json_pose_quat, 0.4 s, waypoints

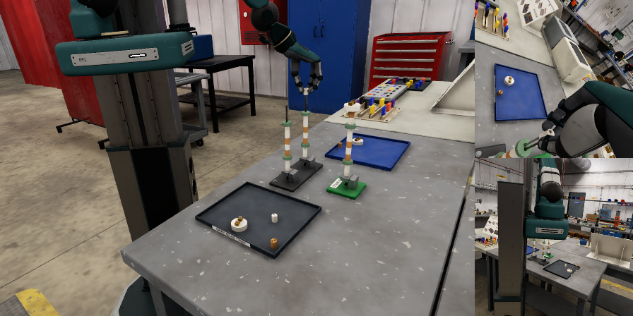R -15 531 270, 1 3 -100, -12 99 3, 6, tips 15 35 125, 22 56 125, 4 55 126. Base. Camera 899 351 473, -91 -4 -42, -1 100 -8
{"arm": {"position": [-0.015, 0.531, 0.270], "rotation": [0.004, -0.062, 0.998, 0.014], "gripper": 0.006, "thumb": [0.015, 0.035, 0.125], "index": [0.022, 0.056, 0.125], "middle": [0.004, 0.055, 0.126]}, "base": [0.000, 0.000, 0.000]}

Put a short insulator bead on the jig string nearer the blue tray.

{"arm": {"position": [-0.014, 0.531, 0.267], "gripper": 0.000, "thumb": [0.015, 0.040, 0.123], "index": [0.021, 0.053, 0.124], "middle": [0.004, 0.053, 0.124]}}
